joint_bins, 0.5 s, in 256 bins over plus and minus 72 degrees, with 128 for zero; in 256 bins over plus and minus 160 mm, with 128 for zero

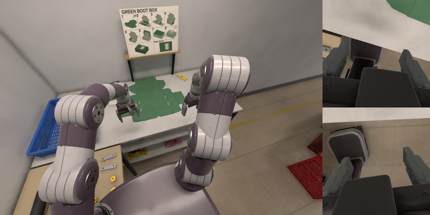R joints 35 10 13 111 0 46 -35, 338 -386 212, 0 0 -100, 0 -100 0, 94. L joints -28 42 3 80 0 55 28, 488 -41 164, 0 0 -100, 0 -100 0, 94. Torso joints 687. Base. Head -25 49. Camera 12 -35 760, 59 -28 -76, -43 -90 0

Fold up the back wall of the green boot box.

128 129 128 128 128 128 128 255 128 129 128 127 128 128 128 255 128 164 93 125 128 128
